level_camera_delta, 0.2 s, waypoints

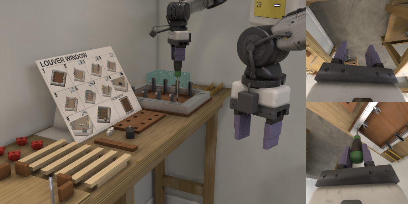R 98 218 1372, 0 100 -1, -32 1 95, 29. L 198 253 626, 0 100 -1, 66 0 -75, 52. Base. Camera 453, 0 28 96, 100 0 0

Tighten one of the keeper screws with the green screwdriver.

R499500501500500500472 B500500500
